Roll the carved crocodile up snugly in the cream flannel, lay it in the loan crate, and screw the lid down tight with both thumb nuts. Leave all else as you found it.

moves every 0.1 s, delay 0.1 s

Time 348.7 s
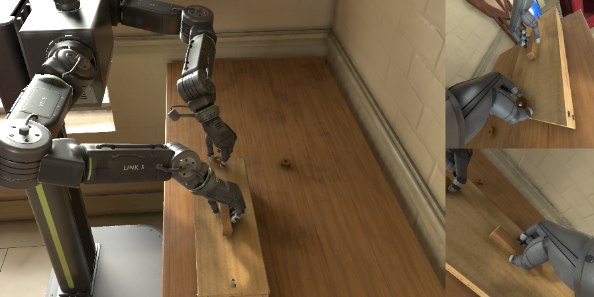C538 R499696440499600502599501517017t513524605i518553605m503553605r489552603l477552591e412625408 L495696486501600499431501573014t516481604i513447605m506462552r492464547l482465542e479644579

L499501501500506500500
L500501502500506500500
L500501502500505500500
L499501501500505500500
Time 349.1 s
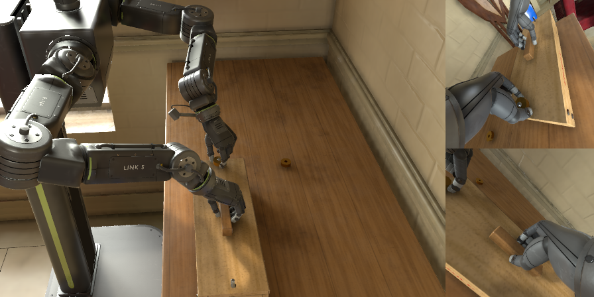C538 R499696440499600502599501517017t513523605i518553605m503553605r489552603l477552591e412625408 L495696485500600499436501577013t516480604i513447605m506462552r492464547l482465542e479644580

L499501501501505500500
L499501501500506500500
L499501502500506500500
L499501502500506500500
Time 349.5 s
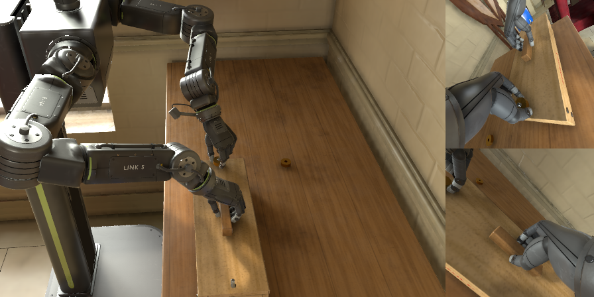C538 R499696440499600502599501517017t513523605i518553605m503553605r489552603l477552591e412625408 L495696485500600499440501580013t516480604i513447605m506462552r492464547l482465542e479644580

L499500502500506500500
L499501502500505500500
L499501502500505500500
L499501501500506500500
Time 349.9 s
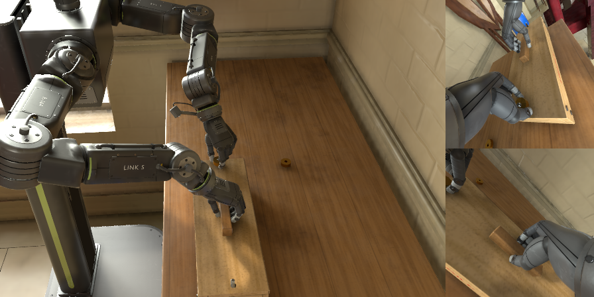C538 R499696440499600502599501517017t513523605i518553605m503553605r489552603l477552591e412625408 L495696485500600499444501583013t516480604i513447605m506462552r492464547l482465542e479644581

L499501501501506500500
L500501501501506500500
L500501502500505499500
Rt501522492i499485495 L499501501500505499500
